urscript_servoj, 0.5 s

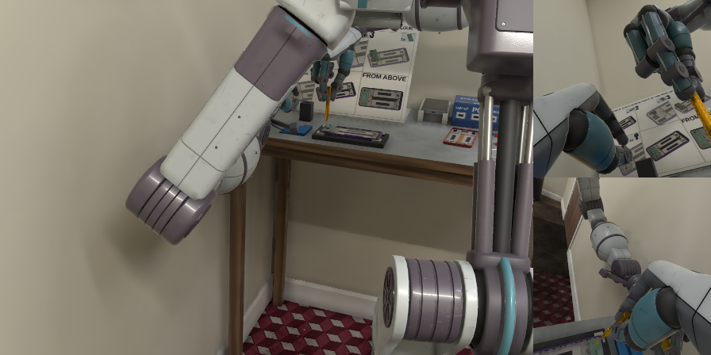R joints 107 8 -94 83 -60 61 113, 588 261 938, -3 8 -100, -64 77 8, 0, tips 24 46 153, 26 69 155, 9 56 79. L joints 10 34 3 110 24 12 24, 673 355 903, 88 -31 -36, -41 -10 -91, 0, tips 22 -45 154, 25 -71 155, 9 -54 93. Torso joints 464. Base. Camera -817 214 1254, 92 13 -37, 15 -99 3
servoj([1.8723, 0.1460, -1.6449, 1.4494, -1.0444, 1.0699, 1.9808]) # right
rq_move(255) # right
set_thumb([0.024, 0.046, 0.153]) # right
set_index([0.026, 0.069, 0.155]) # right
set_middle([0.009, 0.056, 0.079]) # right
servoj([0.1659, 0.5979, 0.0505, 1.9273, 0.4108, 0.2085, 0.4142]) # left
rq_move(255) # left
set_thumb([0.022, -0.045, 0.154]) # left
set_index([0.025, -0.071, 0.155]) # left
set_middle([0.009, -0.054, 0.093]) # left
set_torso([0.464])
set_base([0.000, 0.000, 0.0000])

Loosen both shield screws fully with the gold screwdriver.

servoj([1.9227, 0.2154, -1.7196, 1.5896, -1.1676, 0.8090, 2.3390]) # right
set_thumb([0.027, 0.065, 0.147]) # right
set_index([0.027, 0.051, 0.148]) # right
servoj([0.1663, 0.5971, 0.0509, 1.9271, 0.4107, 0.2075, 0.4138]) # left
rq_move(254) # left
set_index([0.024, -0.071, 0.156]) # left
set_middle([0.009, -0.055, 0.093]) # left
set_base([0.000, 0.000, -0.0001])
